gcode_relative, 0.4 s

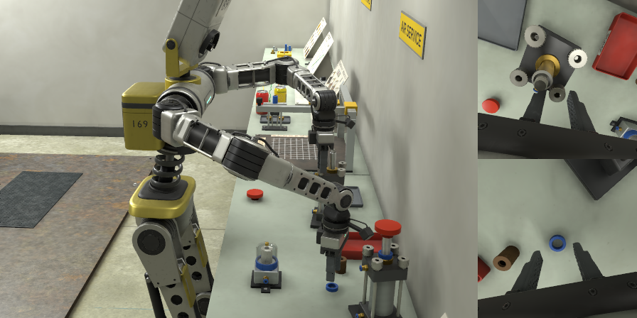R 476 -294 54, 0 0 -100, -28 -96 0, 50. L 448 88 197, 0 0 -100, 13 -99 0, 34. Base. Camera 388 -1694 865, -10 93 -34, 99 11 0

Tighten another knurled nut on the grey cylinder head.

T2 G91 G1 X0.1 Y-0.1 Z6.3 A0.0 B0.0 C0.0 S38.6
